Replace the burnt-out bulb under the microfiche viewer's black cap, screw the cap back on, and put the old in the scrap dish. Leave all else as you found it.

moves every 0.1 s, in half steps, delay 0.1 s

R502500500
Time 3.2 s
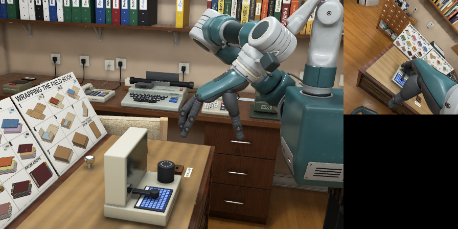C518 R523565423500600499400500509096t515488623i521606624m504606625r487607622l472604602e528519502

hold
Ri501500500r500489501l500498501
Ri502500500m501500500r500458494l502476507
Ri502500500m502500500r502437467l506446496
Rm502500500r503450448l507440468
Rl505463455
Rl501490465
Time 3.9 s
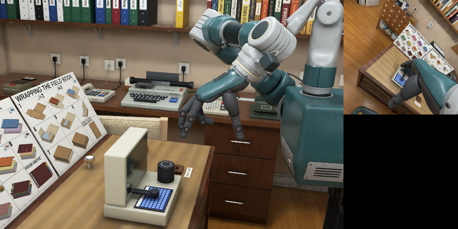C518 R523565423500600499400500509096t515488623i523605624m506606625r490540580l478541586e528519502

Rl500500486
Rr500501495l500501494
R504500499
R507502496498502498500
R511506494495502495500e500498502
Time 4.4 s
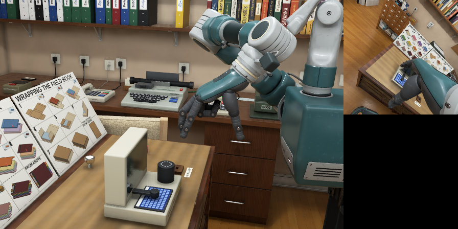C518 R523565423500600499400500509096t515488623i523606624m506606625r490540567l479539560e528520502

R516510490490504490500e503496503
R524514487484508485500e503496505
R531518483481512480500e503496505
R539518479478516476500e503496505
R546518476475520471500e504494507
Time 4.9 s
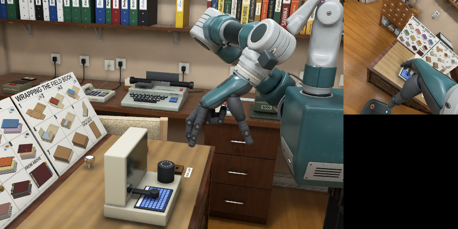C518 R529568419513598486402515516096t515488623i523606624m506606625r490540566l479539560e529518503

R552520474474524465500e504494509
R558518473473530459500e504492511
R561512470470536455500e504492511
R565506468471544449500e507490513
R567500467471552443500e507492513
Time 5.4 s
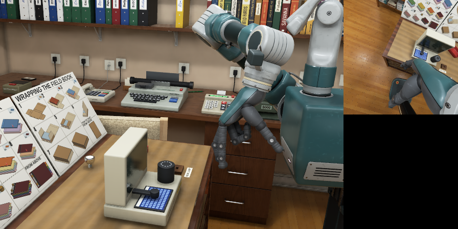C518 R544572410537581455422554532096t515488623i523606624m506606625r490540566l479539560e531516506

R566490465474560436500e507492515
R559482463477566429500e508490517
R553474462480574425500e508490517
R541468461482580418500e508490519
R528462461485586413500e510490518
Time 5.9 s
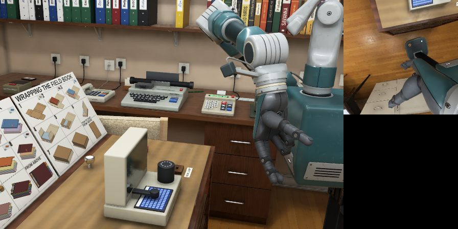C518 R560567399535541416496590543096t515488623i523606624m506606625r490540566l479539560e534512509

R512458463490590408500e510490518
R496456464493592403500e510490518
R479458468494594399500e510490518
R462464474496596395500
R445468481495598391500
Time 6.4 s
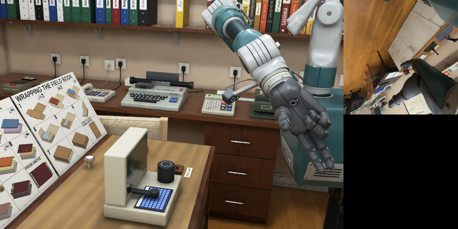C518 R556555389480527406586551496096t515488623i523606624m506606625r490540566l479539560e538509513

R430476491495598391500
R419484503493600391500
R413494515489600392500
R408506530483600395500e512492518
R403514544481602402500e514490517
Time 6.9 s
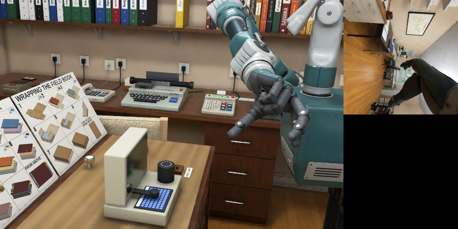C518 R534552391450562440550464421096t515488623i523606624m506606625r490540566l479539560e541505518

R408522557478602409500e516490517
R413530570476602415500e516490515
R422536582473602424500e517488515
R432540592475600432500e517488513
R444542600475598442500e517490513
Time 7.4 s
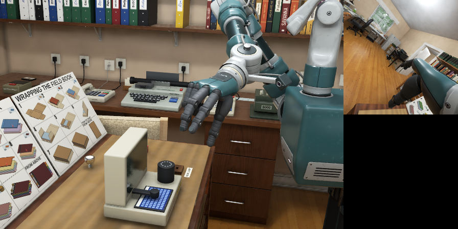C518 R511561411467587462436450441096t515488623i523606624m506606625r490540566l479539560e545503523

R457540605477596452500e517490511
R470538607481592459500e516490509
R482536604485588467500
R493532602490582473500
R502528596493574479500
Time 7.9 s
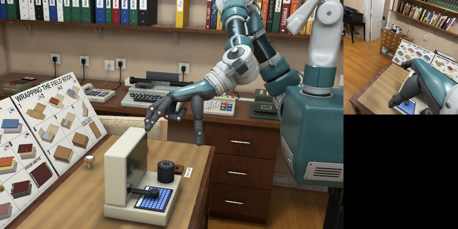C518 R502571440473591468405480523096t515488623i523606624m506606625r490540566l479539560e549501526

R508522586495566485500
R513518577497560488500
R516514566500552490500
R518510553501542494500
R516506544501534496500
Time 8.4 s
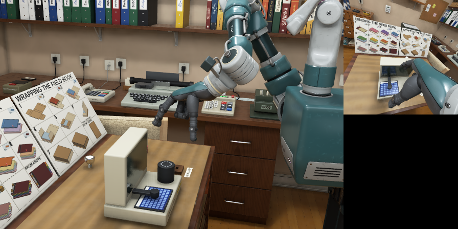C518 R505577462470593480430493571096t515488623i523606624m506606625r490540566l479539560e552500527

R513504532501524496500
R510502518502516498500
R506502507502508500500
R504500501
hold
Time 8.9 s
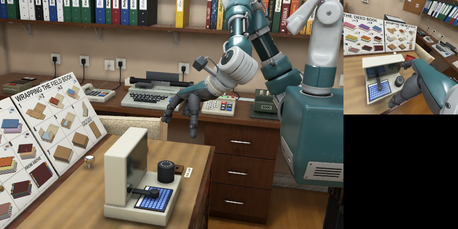C518 R507578469469594485443494582096t515488623i523606624m506606625r490540566l479539560e553499528

R502498498500500500500
hold
R500506500502502498500t500504501i500493501m500496500
R496524511502506491500t500510501i500487501m500490500
R491542526501512487500t500511501i500486501m500488500
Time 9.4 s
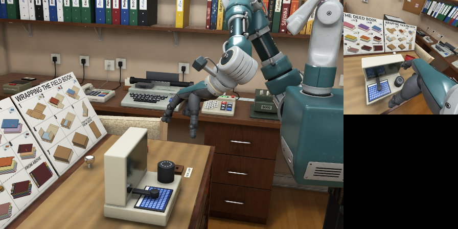C518 R507578470470594486444494582096t515490624i523601625m506604625r490540566l479539560e551500528

R487556542502518483500t500512500i501489500m500488500
R486566550504522479500t500510500i500496500m500490500
R486570550505522476500t500505500i500497500m500495500
R483568547507522478500t500503500i500499500m500499500
R482568539508522480500t500510500i500494500m500497500r500500498l500500499
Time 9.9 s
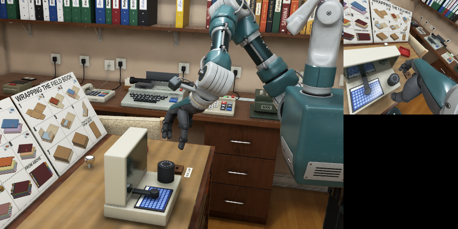C518 R503595482486599493459501591068t515505624i523588626m506588625r490540566l479539560e541509531

R483562526508520482500t500502500i500501500m500499500r500500499l501500500e447554499
R489548515509518484500t500499500i500501500m500498500r500500501e451554500
R495530505506512489500i500502500r500500501e467536497
R500512500503506495500
hold
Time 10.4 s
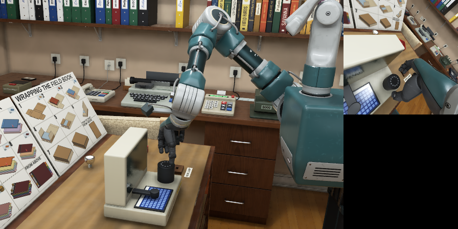C518 R500608488500600500473500596064t515508624i524587626m506586625r490540566l479539560e531519530

hold
R502500498
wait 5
R503498497
hold
hold
hold
R502512500t500501500
